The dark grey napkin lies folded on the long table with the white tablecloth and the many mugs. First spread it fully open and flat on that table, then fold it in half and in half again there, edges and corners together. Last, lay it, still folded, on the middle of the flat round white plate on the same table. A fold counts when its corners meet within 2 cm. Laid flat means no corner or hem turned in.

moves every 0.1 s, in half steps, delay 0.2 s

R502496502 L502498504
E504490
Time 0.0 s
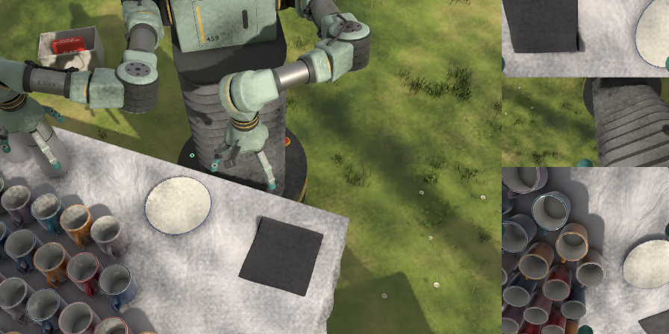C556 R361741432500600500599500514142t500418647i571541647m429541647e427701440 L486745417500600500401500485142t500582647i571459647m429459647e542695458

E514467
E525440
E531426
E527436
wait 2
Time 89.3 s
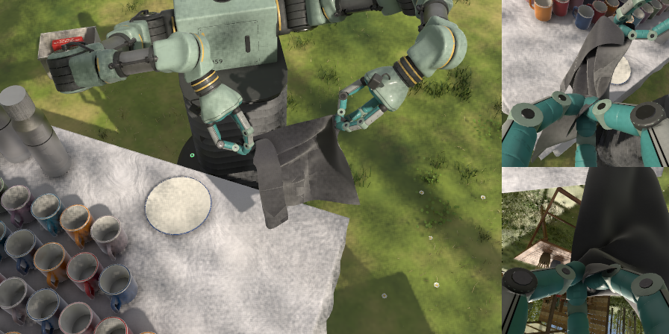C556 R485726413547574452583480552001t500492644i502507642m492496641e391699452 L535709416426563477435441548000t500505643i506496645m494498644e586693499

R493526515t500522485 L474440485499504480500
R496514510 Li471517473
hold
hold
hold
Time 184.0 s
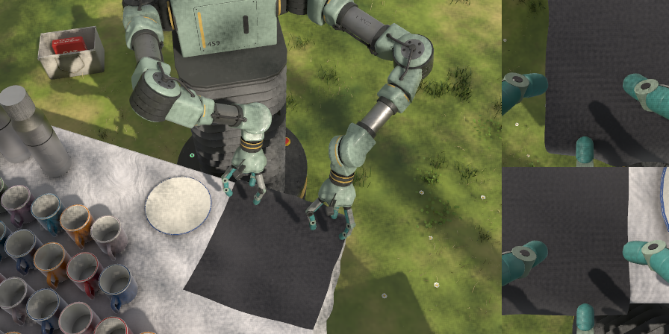C556 R481807436485592463436520574075t500455646i539523647m460523646e438709441 L538808408485591462403480489075t500545646i539477647m460476647e589726480

R502508584472500511500e610528545 L551504584472500511500
R502506571476500510500e587536537 L542504572476500508500
R502502545e549530521 L526502547485500506500
R501500520
hold
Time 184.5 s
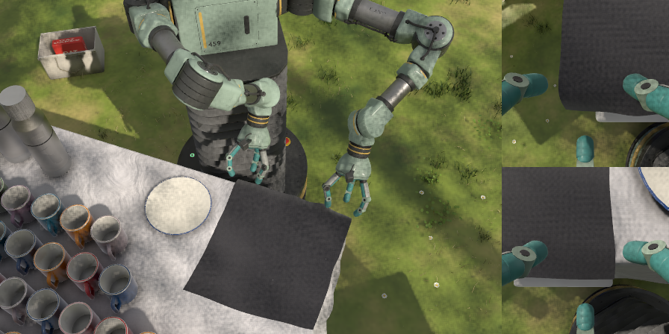C556 R482809452479581445434530569075t500455646i539523647m460523646e460712449 L549809425478581445405470494074t500545646i539477647m461477647e605733504

hold
R498498502 L498496502500500500500
R497498504 L500498502t500504500i504498500m497498500
R496506501 L496506499498500502500t500510500i509495500m492496500
R494514497 L493516495496500501500m492496500
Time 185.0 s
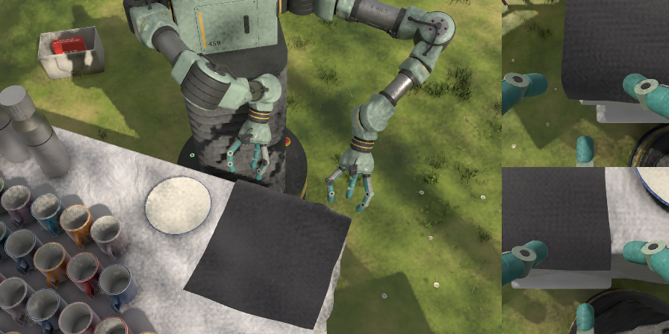C556 R482809454477579443434531569075t500455646i539523647m460523646e462714450 L550809427477579443405469495074t500545646i539477647m461477647e607734508

R493522495 L490522490496500501500i505497500
R493524493e491530492 L490526490494500501500
R493524495e488532490 L490526488493500503500
R491524494e486536489 L490526490493500503500
R491522494e487534492 L490526490493500503500
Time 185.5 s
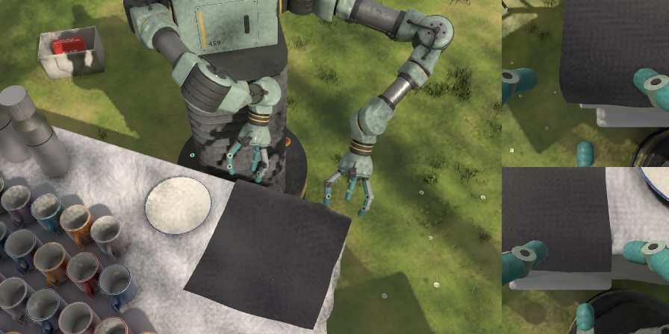C556 R482812454477579443434531569075t500455646i539523647m460523646e462717450 L549813425477577441405468496093t500555646i547473647m453473647e606737507

R491522492 L490524490
R490518488 L488520486496500501500
R489512482 L489514482
R490508478 L488510478
R488506478 L490508478
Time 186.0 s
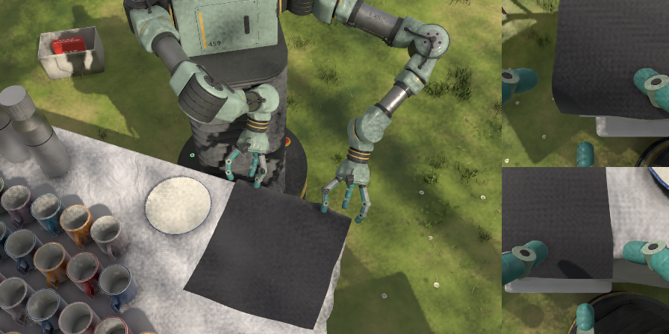C556 R480817452477579443434530569075t500455646i539523647m460523646e459723448 L548818423475575438406466497093t500555646i547473647m453473647e605743506

R490502478 L489504480
R489500480 L491500482e486500475
R491498482 L491498484e488498478
R491498484 L491496484e489496480
R491498484 L490498486e489498480
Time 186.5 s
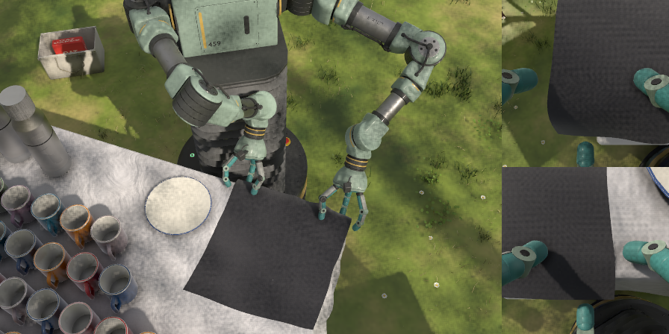C556 R478819447477579443434530569075t500455646i539523647m460523646e456723446 L546820418475574438406466498093t500555646i547473647m453473647e602744502

R493498485 L492496486
R494498489
L497496495
hold
hold
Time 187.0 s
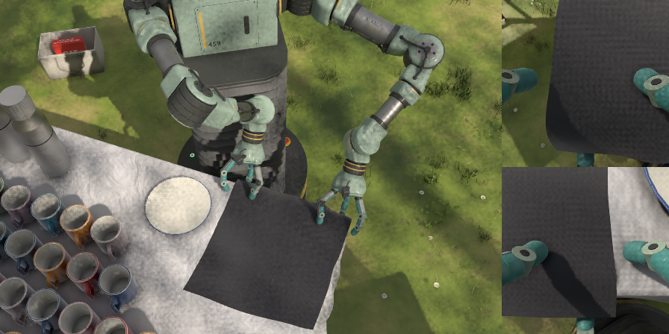C556 R477819444477579443434530569075t500455646i539523647m460523646e453722445 L545820415475574438406466498093t500555646i547473647m453473647e601744499

hold
hold
hold
L496498501
hold
L496496499
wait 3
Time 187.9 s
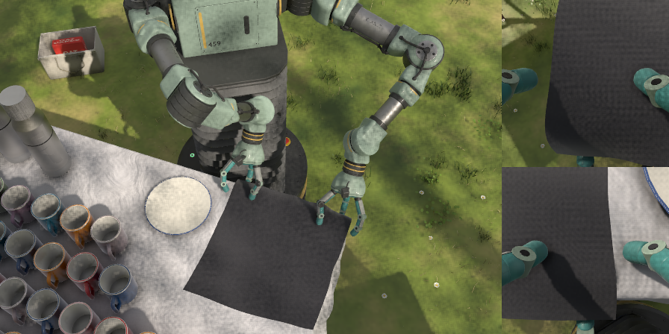C556 R477819444477579443434530569075t500455646i539523647m460523646e453722445 L544821415475574438406466498093t500555646i547473647m453473647e600744498

R498496502t500502500i499499500m502499500 L497496504t500499500
Rt500505500i493496499m507496500 L499496506t500493500i492504500m508504500
R499496504t500503500i497498500m503498500 L501494508
R499496506t500506499i493496499m507496499 L501494508t500493500i492505500m508505500
R501496508t500516497i482490495m518490495 L501494508t500494500i493504499m509505499
Rt500502500i499499500m501499500 L501494508t500493500i494504499m509505499
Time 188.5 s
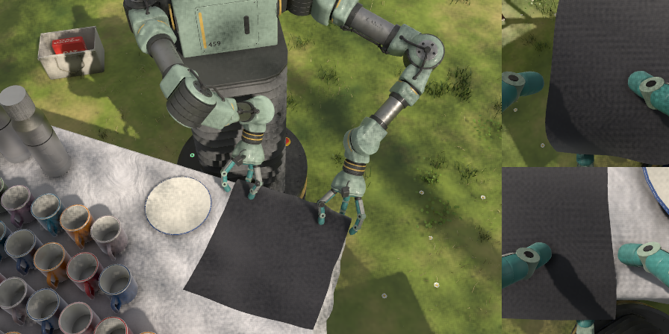C556 R477819444477579443434530569066t500458646i535520646m464521646e453722445 L545820415475574438406466497082t500549646i541476647m456474647e600744498

R501496506t500506500i492495499m508495499 L501494508t500493499i494504499m509505499
R501496506t500497502i506503503m495503503 L501494508t500492499i493504499m509505499
R501496506 L501494508t500500501i502499500m501501500
R501496506i502501501m498501501 L501496508t500500501i501499501m501501501
R499496506t500501500 L501496508
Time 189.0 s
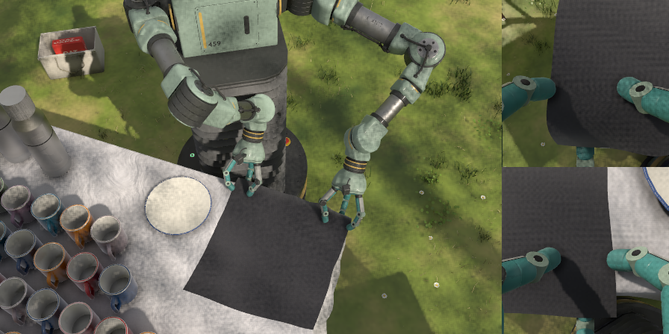C556 R477819445477579443434530569049t500466646i527516646m472516646e454722445 L545820416475574438406466498060t500539646i532482646m467481646e601743500

R499496506t500504500i497498500m503498500 L501496508t500496500i498501501m503501501
R499496506t500508498i491495497m509495497 L501494508t500492498i491505498m509505498
R501496506t500503500i498499500m502499500 L501494508t500497500i497502500m503502500
R501496506t500505499i494497499m506497499 L501494508t500495499i494503499m506504498
R501496506t500511496i487492495m513493495 L501494508t500488497i486508496m514508495
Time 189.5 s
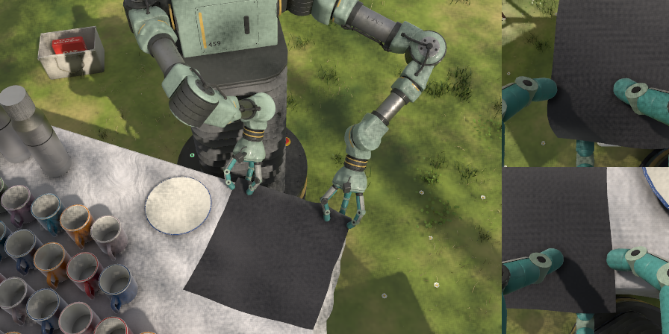C556 R478818446477579443434530569041t500471646i524514645m475514645e454722445 L546819418475574438406466497053t500535646i530483646m470483646e602743501

R501496506t500501500i498499500m501499500 L501496508t500499500i499501500m502501500
R501496506t500508498i491494497m509494497 L499496508t500492498i490506497m510506497
R499496506t500497503i505503504m496502504 L499496508t500501502i504498503m496498503
R499496506t500502500i497498500m503499500 L499494508t500496499i495503499m505503499
R499496506t500510496i487493494m513493494 L501494508t500502502i502499502m497498502
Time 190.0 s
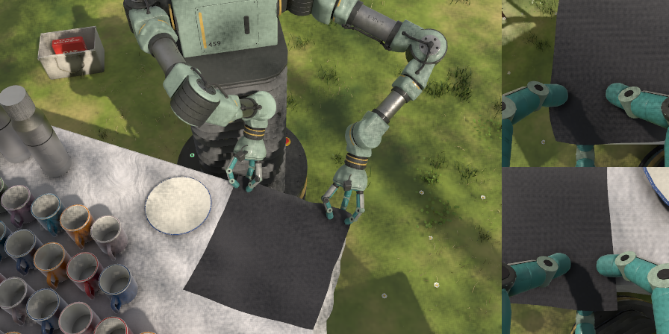C556 R478818447477579443434530569024t500478644i516509644m483509644e455722446 L546819419475574438406466498034t500527645i521488644m479488644e603743502

R501496506t500501501i501501501m499501501 Lt500497500i495503499m504502499
R501496506t500504499i495497498m505497498 L501494506t500489496i486508494m514508494
R501496506t500496504i506503505m494503505 L499494506t500497500i498501501m502501501
R499496506t500501500i499499500m501499500 L499494506t500499502m499499503
R499496506t500509497i489494495m510494495 L499496508t500502503i503498504m497498504
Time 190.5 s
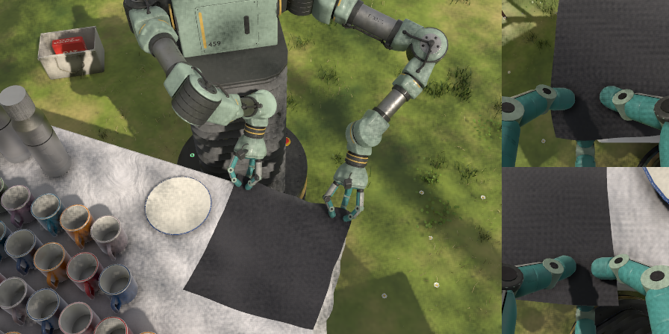C556 R479818448477579443434530569015t500482645i512507644m487508643e456722446 L546818420475574438406466497018t500521644i514492643m486492643e603743503

R499496506t500501500i500500501m499500500 L501496508t500498502
R501496506t500506498i493496497m507496497 L501496508t500496500i497502500m503502500
R501496506t500497503i504503504m496503504 L501494506t500495500i497502500m503502500
R501496506t500502500i497498499m502499500 L501494506t500495498i494503498m506503498
R501498506t500512494i485492490m514492491 L501494506t500487494i484509491m516509491
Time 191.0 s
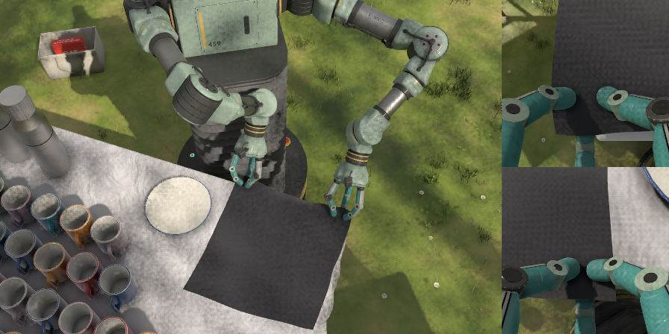C556 R479817449477579443434530569006t500486644i508504643m491505643e457722446 L547818421475574438406466498021t500520647i516491646m485491646e604742504

R501498506t500524485i472484477m527484478 Lt500496500i496502500m503502500
R501498508t500523486i474485478m527485478 L499496506m500500502
Rt500520487i475487479m525486479 L499496506t500501503i506496503m494496503
R499496506 L501494508t500498501
R499496506m525486479 Lt500496501m497498501
